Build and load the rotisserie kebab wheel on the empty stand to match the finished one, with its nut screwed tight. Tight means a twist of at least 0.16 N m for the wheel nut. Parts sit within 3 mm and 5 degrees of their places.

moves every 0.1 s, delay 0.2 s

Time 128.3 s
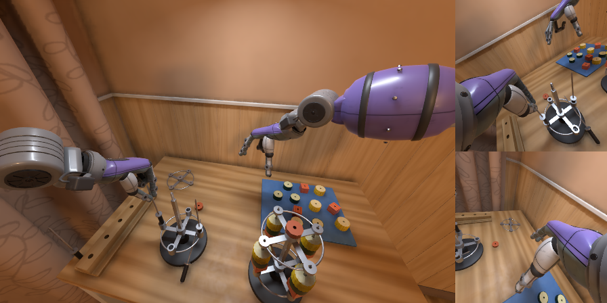C535 R521578348478597486448500585096t515488623i524604625m506606625r490540566e597515283 L453583320519598500462507408000t515461624i517447626m507456566r490458558e381515250

L500501500
hold
L499501500
L499501500
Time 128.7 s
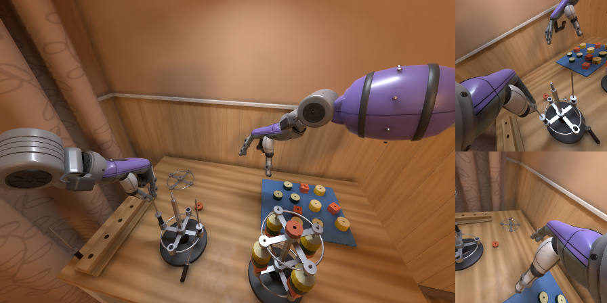C535 R521578347478597486448500585096t515488623i524604625m506606625r490540566e597515283 L453583320519598500462507408000t515461624i517447626m507456566r490458558e381515250

L500502500
L501502500
L501503500
L500504500
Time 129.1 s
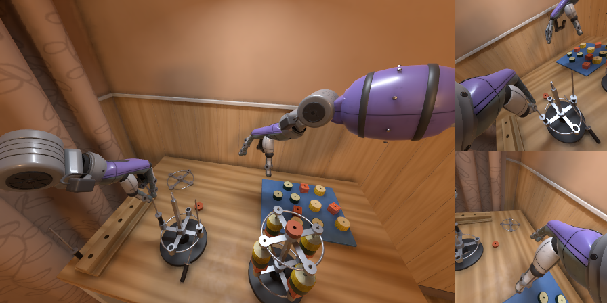C535 R521578347478597486448500585096t515488623i524604625m506606625r490540566e597515283 L452584320519598500462507408000t515461624i517447626m507456566r490458558e381515250

L499505500
L499505500
L500504500
L500504500
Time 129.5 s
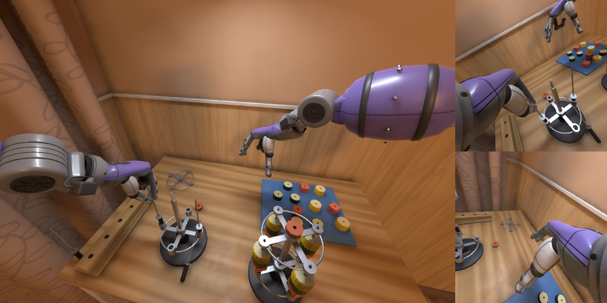C535 R521578347478597486448500585096t515488623i524604625m506606625r490540566e597515283 L452586320519598500462507408000t515461624i517447626m507456566r490458558e381516251

L500504500
L500504500
L500504500
L500503500
